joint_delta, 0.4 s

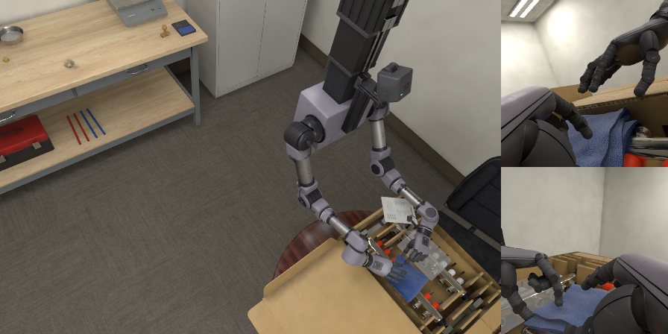R joints 18 -6 88 47 -61 -18, 595 -53 149, 8 66 -74, 89 29 35, 65, tips 21 34 125, 26 102 125, 5 127 121, -19 131 110, -43 116 93. L joints 30 -2 65 60 -65 -54, 625 51 114, 9 -54 -83, -62 63 -47, 27, tips 15 -17 125, 23 -76 126, 5 -44 74, -11 -40 66, -27 -38 60. Torso joints 483. Base. Camera 689 -1030 1735, -44 38 -82, 57 82 8

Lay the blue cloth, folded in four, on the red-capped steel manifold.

R500500500500500500499t500500500i500500500l500501499 L498495518487498519499t500500500i500500500m500501500r500500500l500500500 B500500500
